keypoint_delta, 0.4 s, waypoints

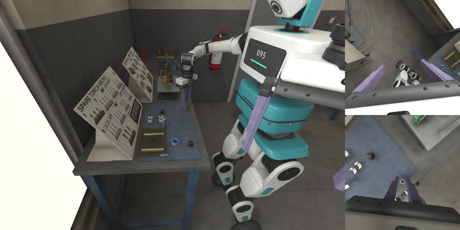R 82 492 807, 0 100 1, 73 0 68, 29. L 205 219 173, 0 100 0, -84 0 55, 128. Base. Camera 542, 0 59 81, 100 -1 0

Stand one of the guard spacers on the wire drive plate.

R500504500503500503497501496 L500500500501500501499500499 B500500500
